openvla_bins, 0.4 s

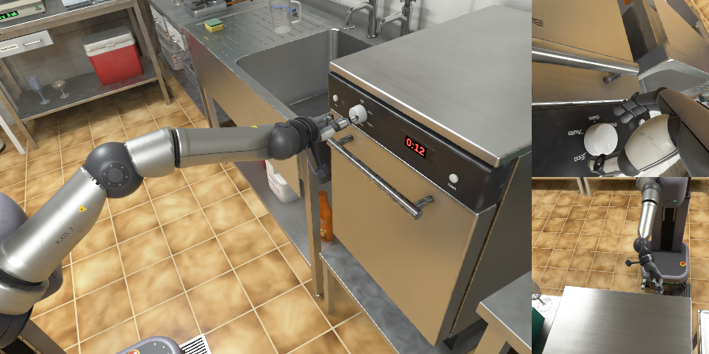R 178 -121 829, 91 -38 15, -17 0 99, 56, tips 13 5 105, 20 73 106, 5 73 106, -8 34 56. Camera 717, -13 -75 -64

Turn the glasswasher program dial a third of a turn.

136 123 130 128 128 128 159 128 129 128 128 128 127 128 126 128 127 128 128
